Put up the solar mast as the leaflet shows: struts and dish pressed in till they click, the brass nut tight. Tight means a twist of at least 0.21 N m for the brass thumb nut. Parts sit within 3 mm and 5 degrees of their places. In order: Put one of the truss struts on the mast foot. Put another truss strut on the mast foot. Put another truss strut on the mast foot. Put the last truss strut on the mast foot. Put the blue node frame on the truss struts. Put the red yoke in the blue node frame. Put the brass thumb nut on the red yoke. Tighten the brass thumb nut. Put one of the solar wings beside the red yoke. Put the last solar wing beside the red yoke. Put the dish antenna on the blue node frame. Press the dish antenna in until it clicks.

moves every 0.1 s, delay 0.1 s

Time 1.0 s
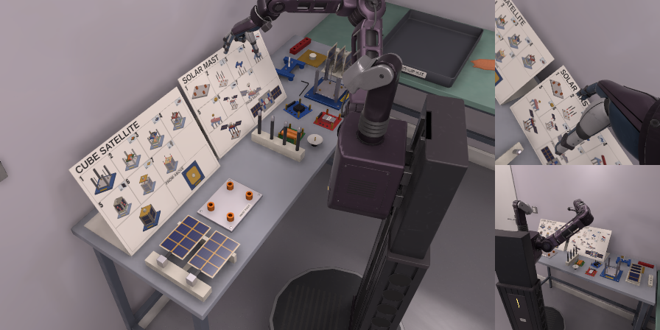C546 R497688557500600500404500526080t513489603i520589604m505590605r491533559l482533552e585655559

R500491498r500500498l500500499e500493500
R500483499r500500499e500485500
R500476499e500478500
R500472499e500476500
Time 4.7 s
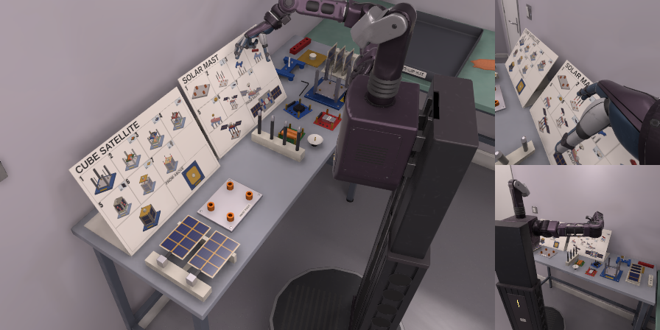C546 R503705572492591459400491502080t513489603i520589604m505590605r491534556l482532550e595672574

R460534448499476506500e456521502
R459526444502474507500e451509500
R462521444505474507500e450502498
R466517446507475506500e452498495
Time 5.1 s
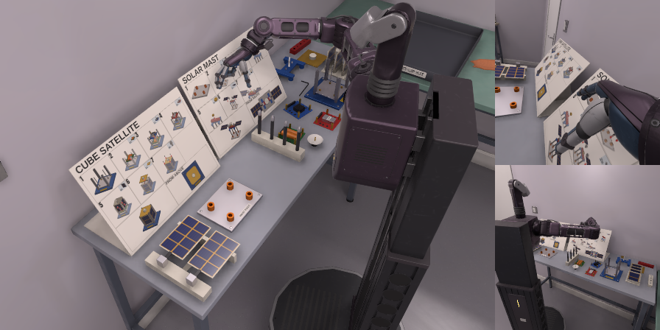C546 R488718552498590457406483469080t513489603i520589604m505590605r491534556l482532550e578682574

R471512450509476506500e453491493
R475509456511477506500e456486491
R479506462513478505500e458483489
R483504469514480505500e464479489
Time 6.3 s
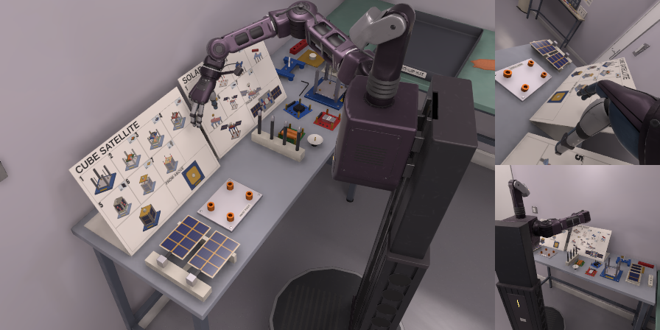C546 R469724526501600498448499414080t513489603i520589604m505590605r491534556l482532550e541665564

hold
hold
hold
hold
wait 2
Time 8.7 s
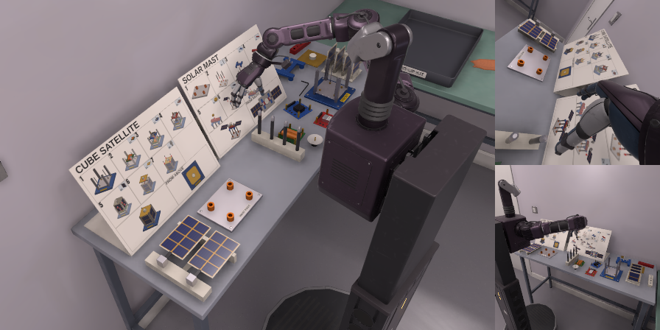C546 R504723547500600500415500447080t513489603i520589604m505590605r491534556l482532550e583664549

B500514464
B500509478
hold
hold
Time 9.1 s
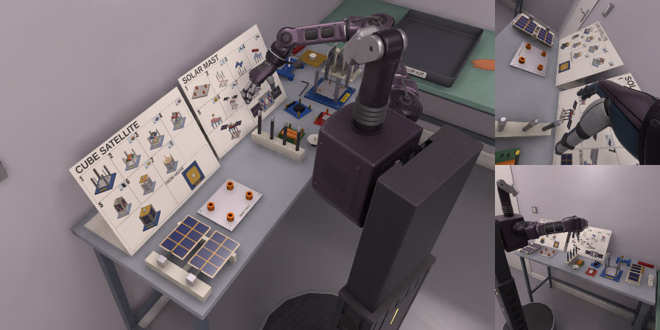C546 R512723550500600500411500455080t513489603i520589604m505590605r491534556l482532550e592664543

hold
hold
hold
R499512498t500508501i500490501m500492500
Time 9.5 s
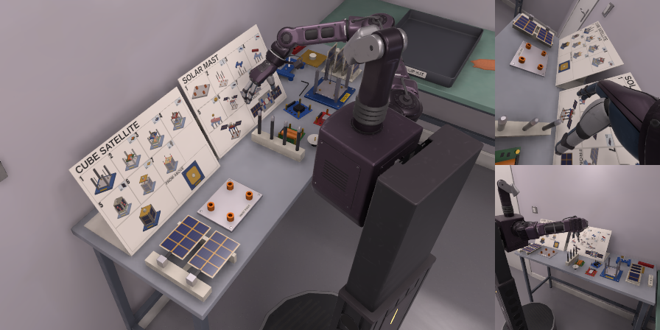C546 R512723550500600500411500455080t513489603i520589604m505590605r491534556l482532550e592664543

R499525499t500512501i500485501m500488500
R499529499t500514501i500487500m500488500
R499522499t500512500i500489500m500488500
R499513499t500512500i500488500m500488500
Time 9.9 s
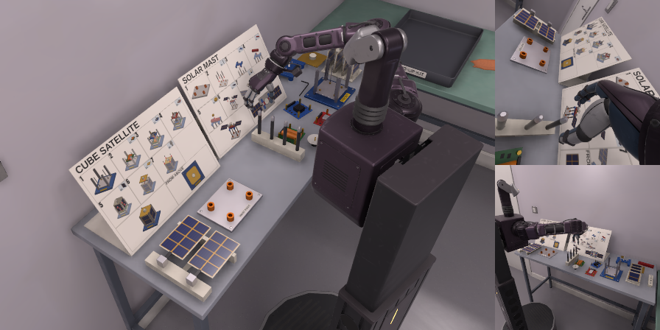C546 R511732550500600500411500455056t513505605i520572605m505575605r491534556l482532550e591669543

R500507498t500513500i500488500m500488500
R500503498t500512500i500495500m500488500
Rt500503500i500495500m500495500
Rt500503500m500496500
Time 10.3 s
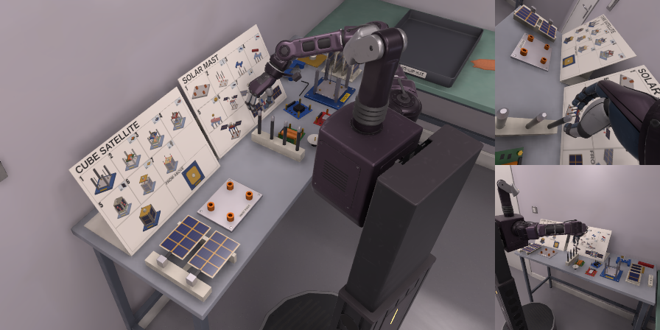C546 R511735550500600500411500455031t513517605i520562605m505562605r491534556l482532550e591670543

Rt500503499m500498499
Rt501517496i499492498m500491497r500500498l501501499
Rt500506499i500497499m500497499r500500499l501500500
Rt500497501i500502500m500501501r501500500
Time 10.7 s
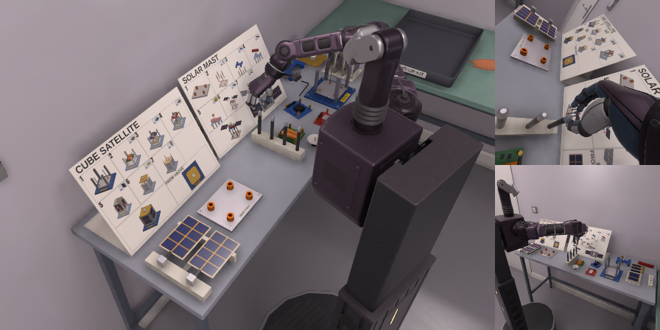C546 R511735550500600500411500455016t513527603i519555604m505555604r491534555l482533549e591670543

R500507500m500504502r500500501
R499521501e494508500
R499534501e491516501
R499541501
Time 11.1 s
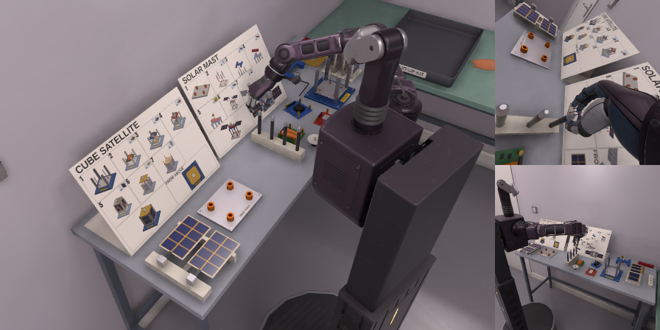C546 R511739550500600500411500455025t513521604i520559605m505559605r492534556l482532550e590672543

R500538500
R500530499
R501520498t500506500i500496500m500495500
R500511498
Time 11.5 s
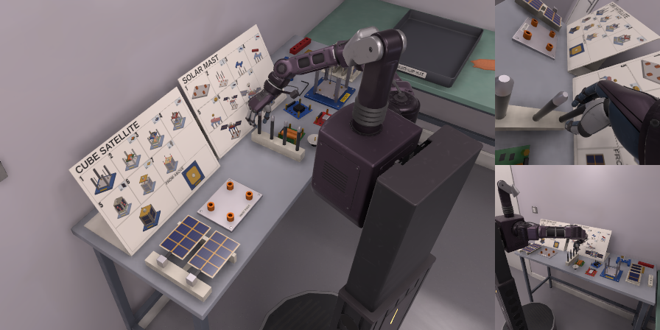C546 R511754551500600500411500455023t513522605i520558605m505558606r492534556l482532550e586681543

Rt500506500i500496500m500494500
Rt500505500i500496500m500494500
Rt500504500i500496500m500494500
Rt500504500i500496500m500494500
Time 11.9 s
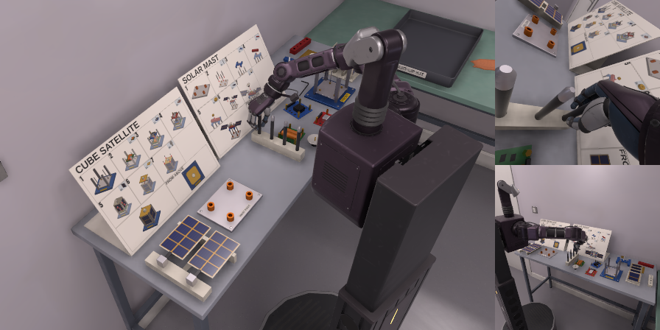C546 R511755551500600500411500455011t513528605i520553605m505551606r492534556l482532550e586682543

Rt500505500i500496500m500494500
Rt500500499i500496500m500499499
Rt500500499i500495500
Rt500507498i500499499m500496498
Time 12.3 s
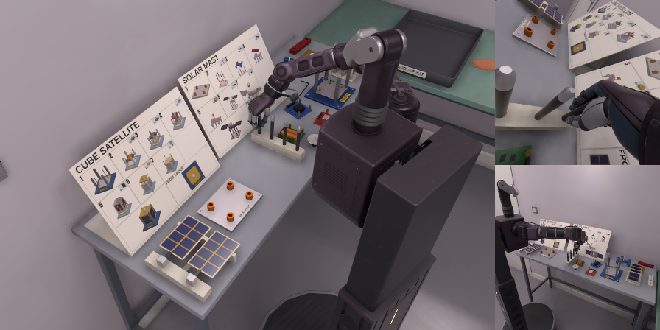C546 R511755551500600500411500455007t513529605i520549605m505547606r492534556l482532550e586682543

Rt501512497i499499499m500494498r500500498l500500498
R500497499t501510498m500495499
R500484498t500508498r500500497
R499470496i500497499l501500498
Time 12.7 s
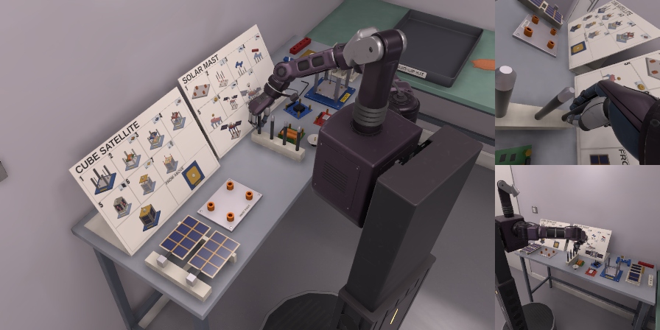C546 R511754551500600500411500455005t514531605i520550605m506546606r492534554l482533548e586682543

R496463487500502500500i500496499r500500498e506473502
R491466475500504500500
R484476460500507500500r500500498l500501498
R479486449500508499500t500509497i499496498m499496498r500500498
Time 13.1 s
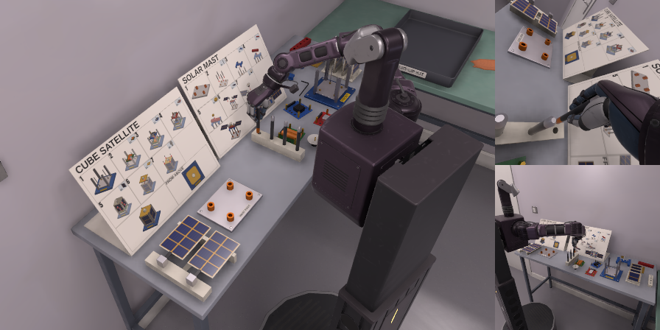C546 R509742545500600500409500458004t513531605i520550605m506545606r492533552l483533547e588673543

R476493442500509499500i499495498m499495497r500500498e476474496
R476496441500510500500t500510497r500501498l500501498e470477494
R477497439499510501500t501509497m500496498e468486493
R477497439499510500500e469500494
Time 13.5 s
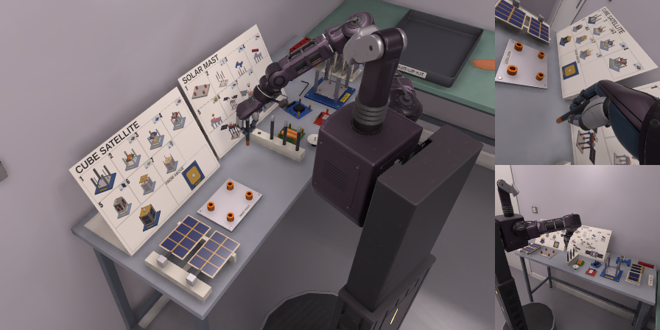C546 R500739524501600501405501469002t513532604i520550605m505544604r492534549l482534544e579663542

R477497440499510500500
R476499443500511501500m500498499r500501499l500501499
R478505448500510501500
R482511456500508501500
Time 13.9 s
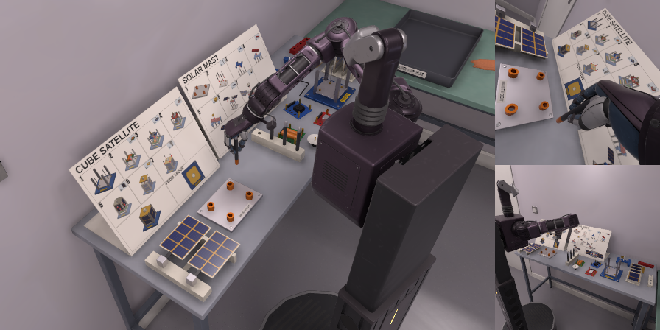C546 R492739502501600501402501482002t513532604i520550605m505544604r492535548l482535543e567665540

R488516471
R494518484499502501500t500507498m500499500r499501499
R498514494t500506499r500501500l500500501
R500509498500501500500t500506498r500500501l500499501
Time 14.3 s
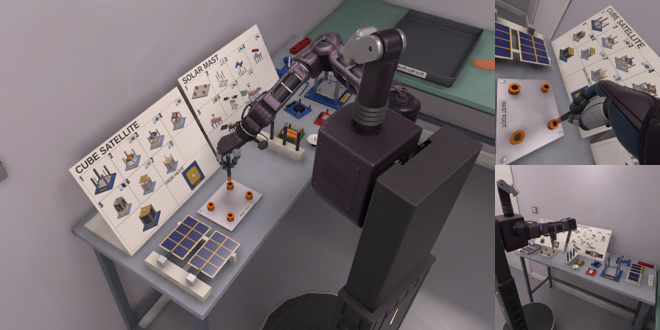C546 R488745492500600500401500487003t513532605i520550605m505544605r491536547l482535543e558675537

Ri499495499
R500501499t501506498l501499501
R500500499
hold
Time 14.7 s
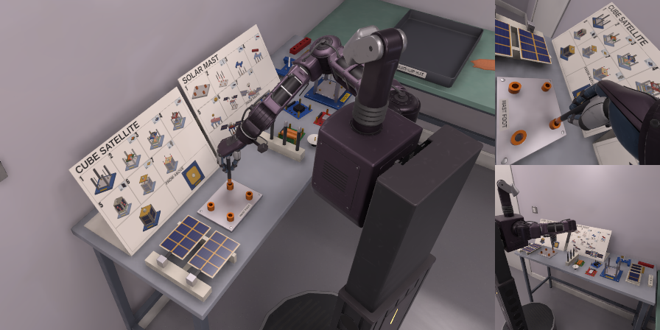C546 R488746492500600500401500488003t513531605i520550606m505544605r492535548l482534544e558677536

hold
hold
R500502502499500500500
R500505504498500500500e504500502
R501508504e502500501
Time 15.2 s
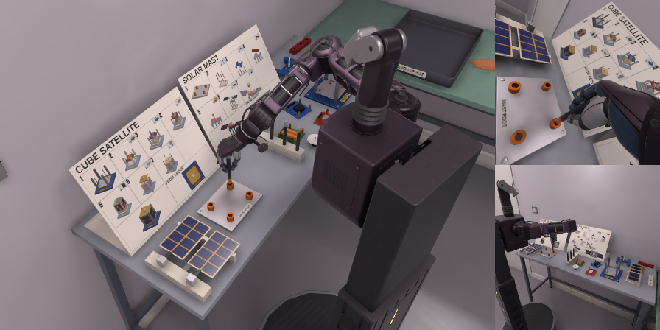C546 R488747493500600499401500488003t513531605i520550606m505544605r492535549l482534544e558677536

R500507501e500502500
R500507499
R500506498
R500504499
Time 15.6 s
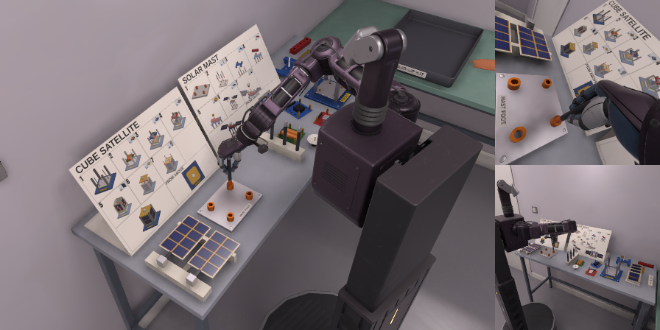C546 R488750494500600498401500488003t513531605i520550606m505544605r492535549l482534544e559678537

R500502499
hold
hold
hold
R500506498501500500500
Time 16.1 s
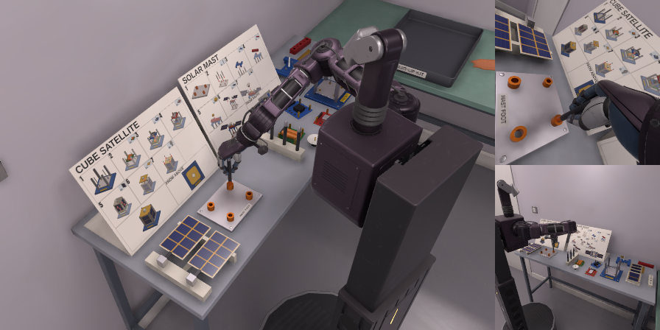C546 R488751494500600498401500488003t513531605i520550606m505544605r492535549l482534544e559679537

R500513498502500500500
R500516498
R500514499
R500514500501500500500t501507498i498494498
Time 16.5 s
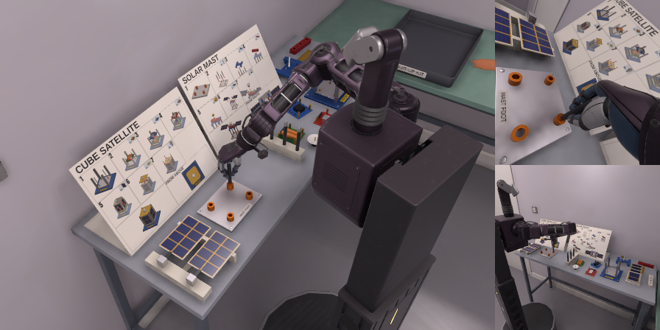C546 R488754493500600500401500488002t513531605i520550605m505543605r492535549l482534544e558682536

R500517500t502508498
Rt501510497i499496499m500498499r500500499l500501499
hold
Rr500501499
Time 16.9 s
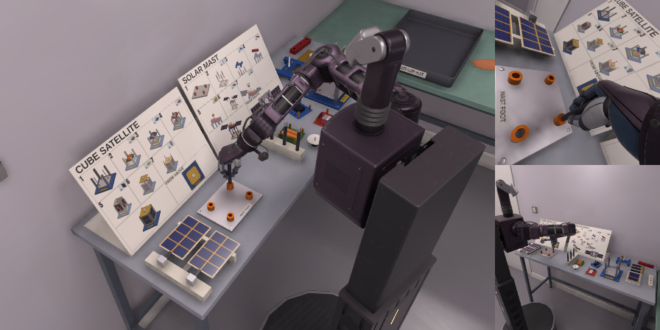C546 R488755493499600501401499488002t512531605i520549605m505542604r492535548l482535543e558684536

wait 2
R501508501
R501502501
R500498501
R500495500
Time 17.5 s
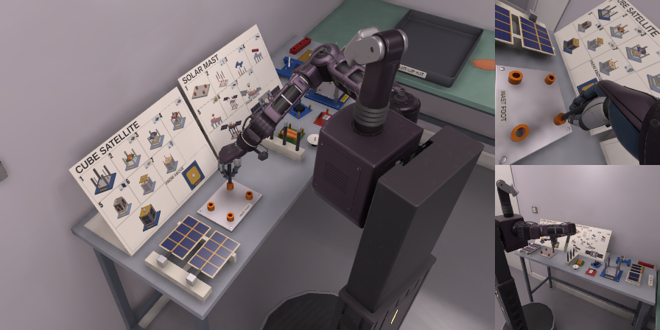C546 R488755493500600501401500488002t512531605i520550606m505542604r492536548l482535543e558683536

hold
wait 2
R500496500t500504499i499497499m500498499
Rt500499500i500499500m500501500
R500496499t500498500i500502500m500503500
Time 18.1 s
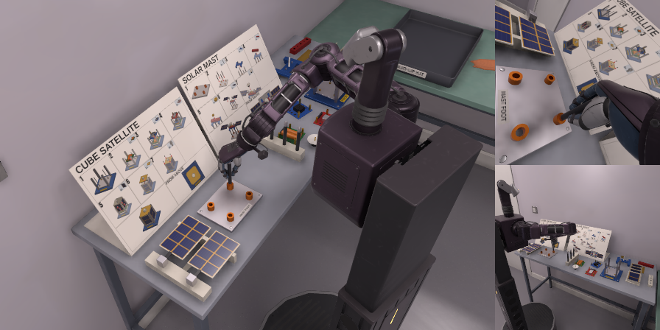C546 R488754494500600500401500488002t513532605i520551606m505543604r492536548l482535543e558683536

Rt500496500i500504500m500505501
Rt500490500i500509499m500512501r500500501l500500501
Ri500507499m500512500r500498503l500499503
Ri500502499r500497504
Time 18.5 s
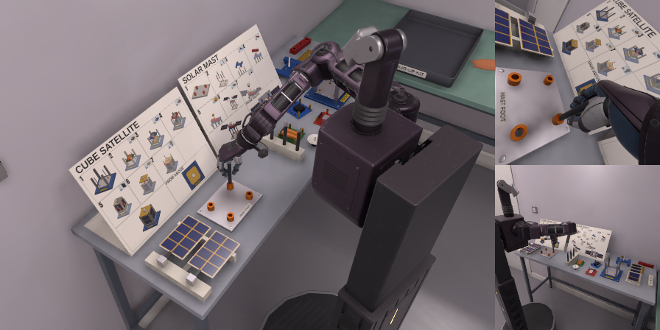C546 R488753494500600500401500488013t512526605i520556606m505549605r492536548l482535543e559682536

Rt500498500m500504500r500499505l500499504
Rl500499503
R500501499r500501503
Rr500500502l501499502
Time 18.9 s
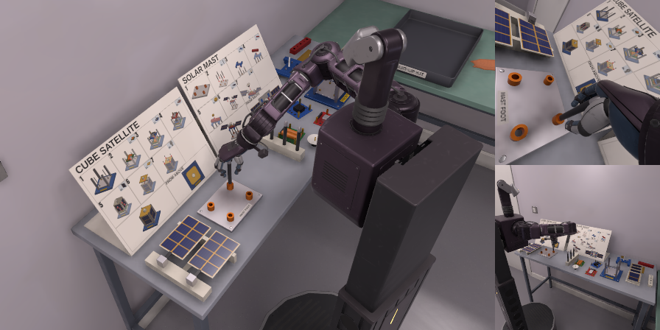C546 R488753494500600500401500488024t512521605i520558605m505557605r492534553l482533548e559682536

Rl500500501
Rl500500501
hold
hold
R500483499
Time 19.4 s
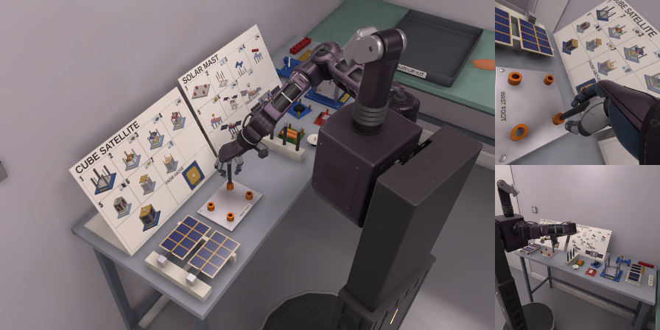C546 R488753494500600500401500488024t512521605i520558605m505558605r492534555l482533550e559682536

R500465499e500469502
R499449499
R501445500i500501500m500501500
R509450512500497500500
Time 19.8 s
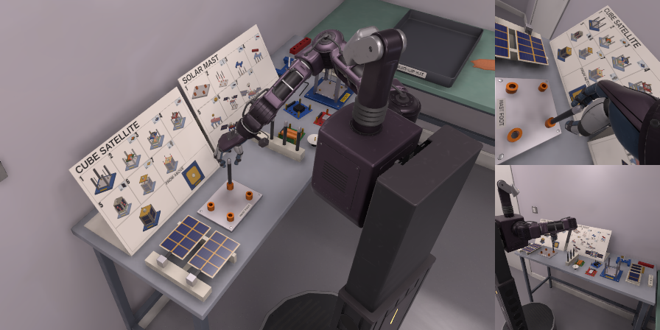C546 R488740494500600500401500488024t512521605i520558605m505558605r492534555l482533550e559673537

R518461526500494499500
R527476538500492499500
R531487545500491500500
R533495548500491500500
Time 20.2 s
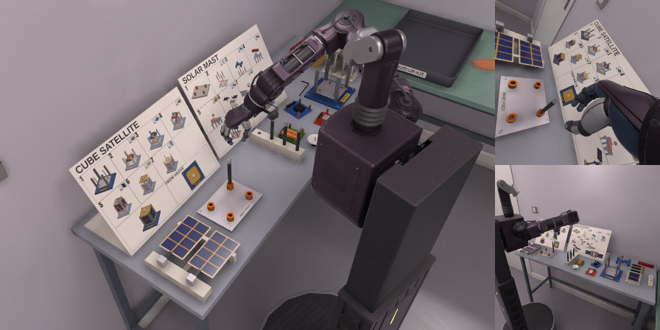C546 R495727504500600500402500480025t512521605i520559605m505559605r492534555l482533550e570659539

R533498549500490500500
R533498548500490499500
R533499548500490499500e542514503
R533499548500490499500
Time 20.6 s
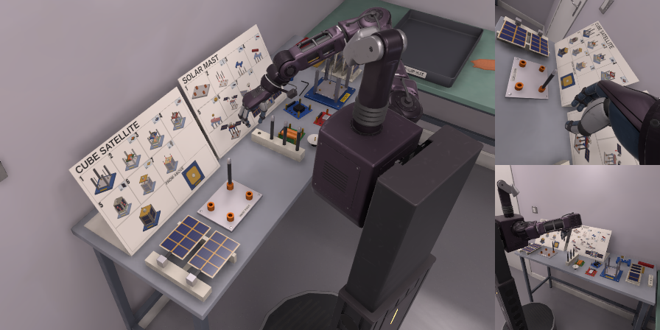C546 R508725523500600500405500468025t512521605i520559605m505559605r492534555l482533550e589659542

R532501546501490500500
R528508539501491500500
R522516530501493500500
R513519518500495499500
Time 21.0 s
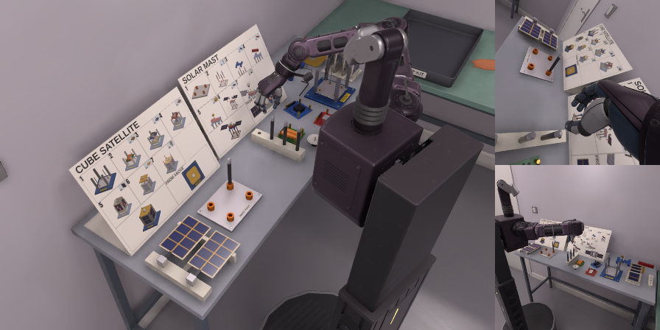C546 R519727540500600500410500457025t512521605i520559605m505559605r492534555l482533550e602666542

R505518508
R501512501
R500507499501500500500
R500503499
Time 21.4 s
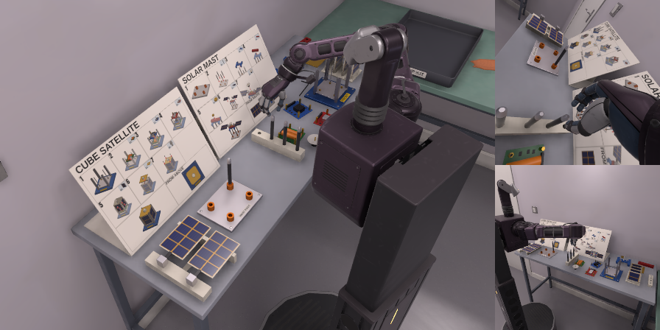C546 R521733544500600500411500454025t512521605i520559605m505559605r492534555l482533550e603671542

hold
hold
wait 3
R499498499
hold
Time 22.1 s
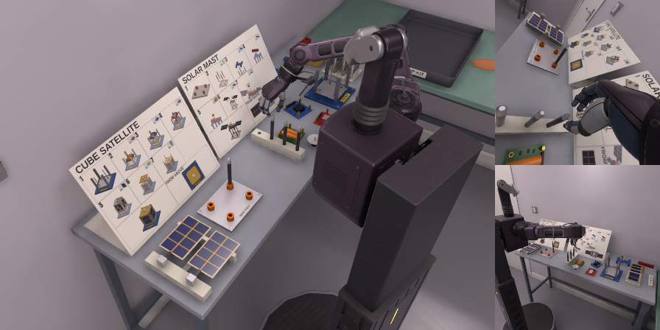C546 R522734544500600500411500454025t512521605i520559605m505559605r492534555l482533550e603671542

hold
hold
R499514498e496504501
R499530498e494510502
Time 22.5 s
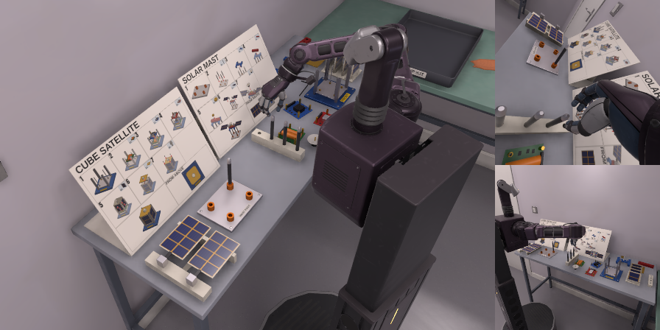C546 R521734544500600500411500454025t512521605i520559605m505559605r492534555l482533550e603671542

R500542498
R500543499
R500536499
R500527499t500507499i499496500m500496500
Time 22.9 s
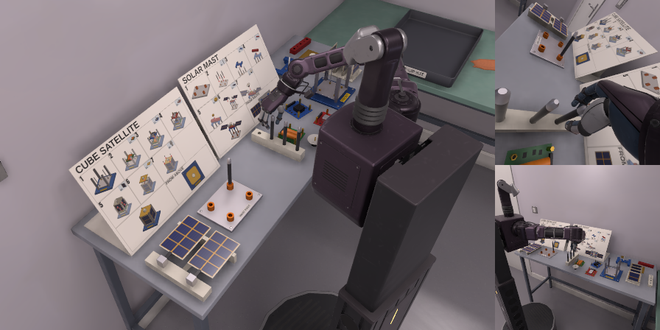C546 R521749544500600500411500454025t512521605i520559605m505559605r492534555l482533550e600677543

R500515499
R500507498i500496500m500496500
Rt500504500i500496500m500496500
Ri500496500m500496500
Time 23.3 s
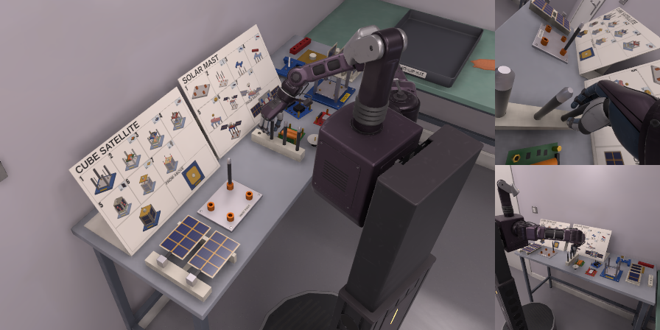C546 R521754544500600500411500454014t512527604i520555605m505554605r492534555l482533550e598681543

Rt500503500i500496500m500496500
Rt500504500i500496500m500495500
Ri500496500m500495500
Rt500499500m500495500
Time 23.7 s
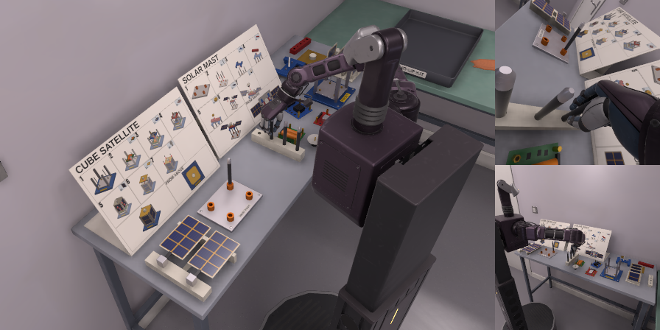C546 R521754544500600500411500454006t512530605i520550605m505548605r492534555l482533550e598681543

Rt500503499i500499499m500499499
Rt501508498i499498499m500499499r500500499l500500499
Rt501512496i499497499m500498498r500500497l501500498
R500490499t501510497
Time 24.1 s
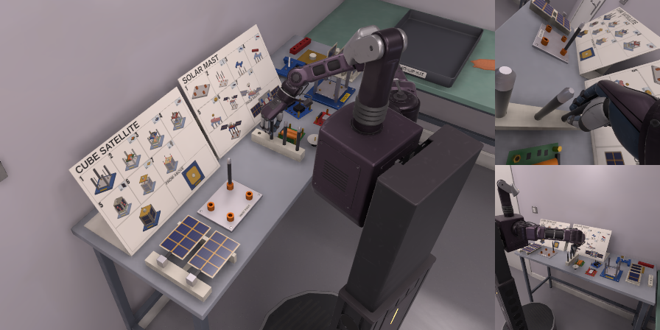C546 R521755544500600500411500454005t513531604i520550605m505548605r492534555l482533549e598681543

R500473499i499495498m500496498r500500498l501500498e504484501
R499456499r500500498l500500498
R499445498r500500498
R497442494500501500500r500500498l500500498
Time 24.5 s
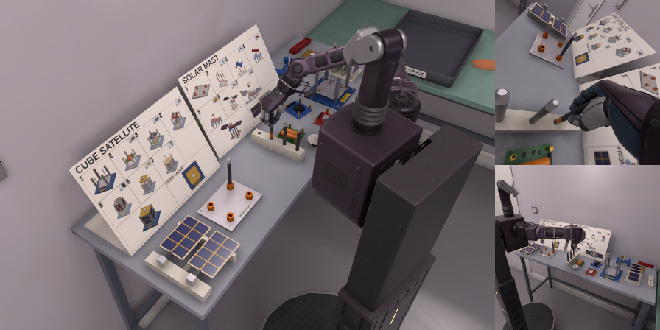C546 R521744544500600500411500455004t513531604i520549605m505548605r492534551l482533547e600676543

R493441488500502500500e505471498
R485447477500503500500r500500498l500501498e497469498
R478457467500504500500
R472470458500505500500
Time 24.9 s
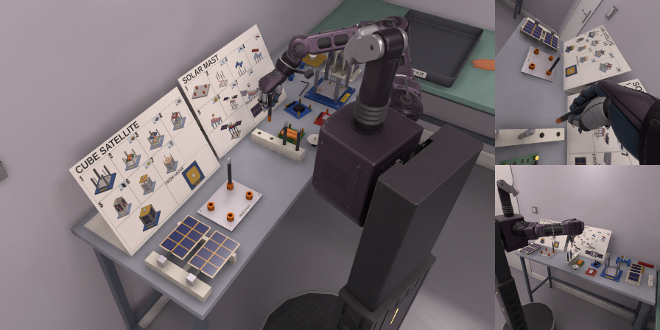C546 R518723538500600501410500457004t513531604i520549605m505548605r492534549l482534544e602665542

R468480452499506500500r499501498l500501499
R467488450499507500500e465473496
R466494448499507500500e457472493
R466498448500507500500
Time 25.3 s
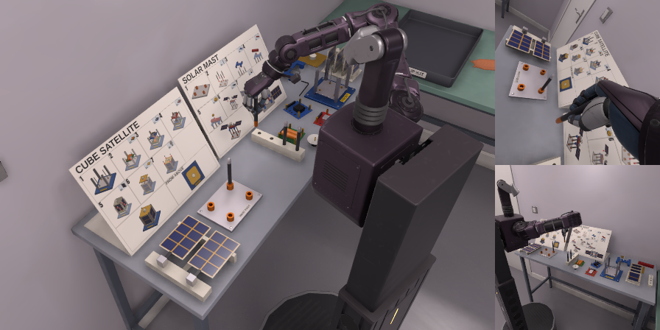C546 R506716521500600500406500465004t513531604i520549605m505548605r491535547l482535543e592656541

R466500447500507500500
R467499448500508501500
R467500448499508501500r500501499
R466501448499507501500
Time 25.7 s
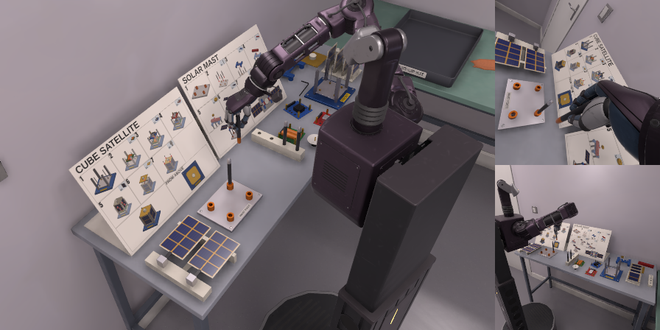C546 R493715502500600501404501474004t513531604i520549605m505548605r491535547l482535543e573646536

R467505449499507500500
R468512451500507500500e448509477
R470522453500507500500e449517476
R474533459500506501500e454529479
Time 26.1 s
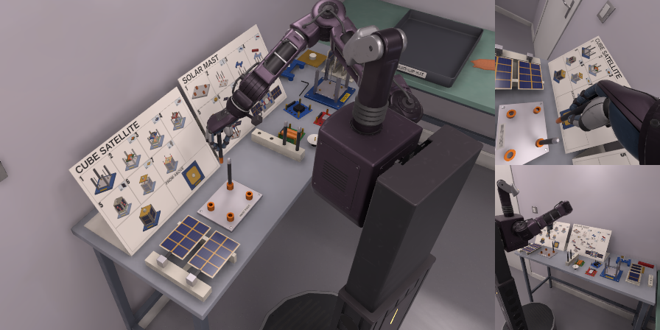C546 R481719483501600500402501482004t513531604i520549605m505548605r491536547l482535543e553646528

R480544469500504501500e463538484
R488549481500503501500
R495549491
R499541497
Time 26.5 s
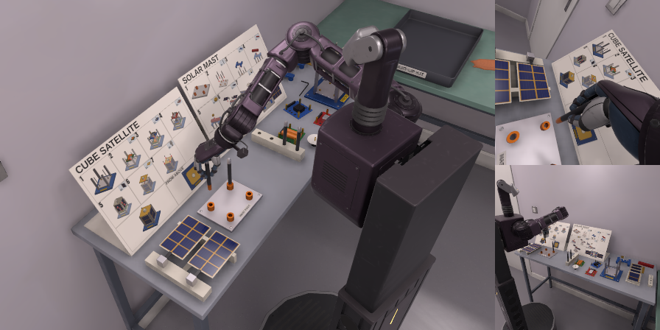C546 R474735472500600500401500487004t513531604i520549605m505548605r491536547l482535543e538659521

R500530499
R501519499
R501511499
R501505499
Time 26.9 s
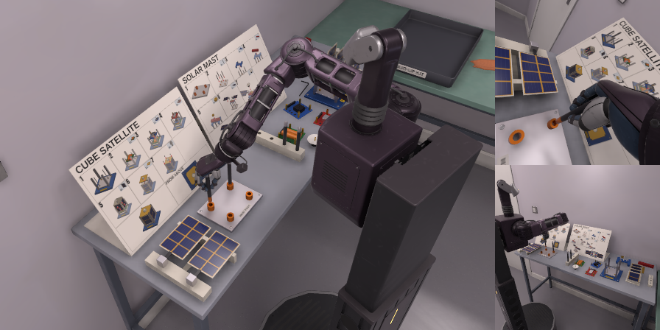C546 R474745472500600500401500488004t513531604i520549605m505548605r491536547l482535543e536670521

R500502500
hold
hold
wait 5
R501504500499500500500
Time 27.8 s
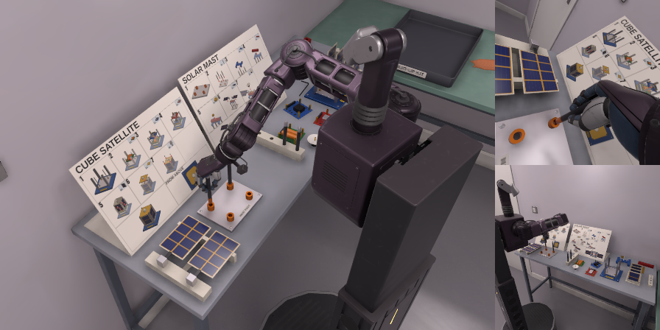C546 R474746472500600500401500488004t513531604i520549605m505548605r491536547l482535543e536672521

R501508501498500499500
R501511501
R500509500i500496499e504517503
R500506499e503514503
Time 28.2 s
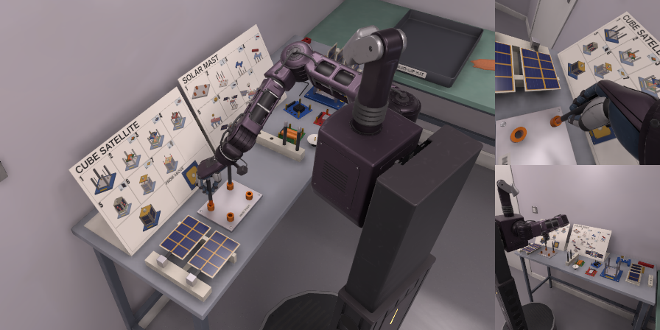C546 R474749473501600498401501488004t513531604i520549605m505548605r491536547l482535543e536674522

hold
hold
hold
hold
